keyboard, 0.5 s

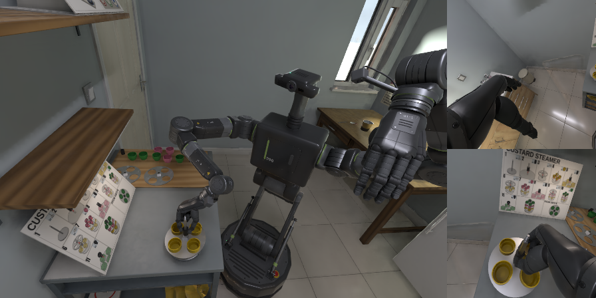R -83 681 459, -9 91 -40, -97 0 22, 9, tips 15 29 124, 15 61 126, 7 44 67, -10 41 60, -21 41 54. L 316 255 320, 0 100 0, 56 0 83, 96, tips 15 12 123, 21 -106 124, 4 -106 125, -13 -107 122, -28 -104 102. Base. Camera 783, 5 56 83, 100 -9 0

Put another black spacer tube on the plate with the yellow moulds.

R> d1 f10 thumb -1 -5 1 index -1 6 1
